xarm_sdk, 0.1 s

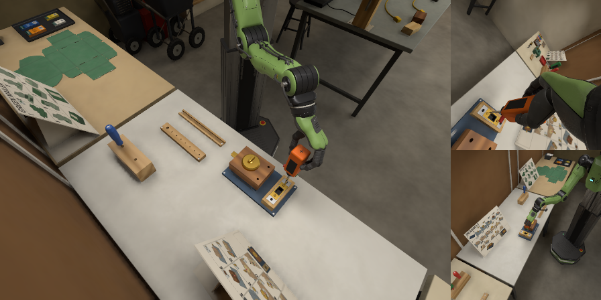R 675 -163 238, 13 -32 -94, 89 46 -4, 36, tips 18 21 124, 21 72 126, 4 71 125, -12 70 121. Base. Camera 928 -480 806, -51 18 -84, 32 95 1
arm.set_servo_cartesian([675.5, -162.8, 237.9, -177.7, 20.1, 118.3])
arm.set_gripper_position(316)
arm.move_thumb(18.2, 20.8, 124.1)
arm.move_index(21.1, 71.7, 125.7)
arm.move_middle(4.3, 71.3, 125.0)
arm.move_ring(-12.2, 70.3, 121.3)
base.move(0.0, 0.0, 0.0)

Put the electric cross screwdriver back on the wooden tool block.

arm.set_servo_cartesian([674.6, -162.4, 247.0, -177.9, 20.0, 118.4])
arm.set_gripper_position(184)
arm.move_thumb(20.1, 57.2, 110.9)
arm.move_index(20.3, 50.1, 119.3)
arm.move_middle(4.2, 61.8, 122.4)
arm.move_ring(-11.7, 66.0, 120.0)
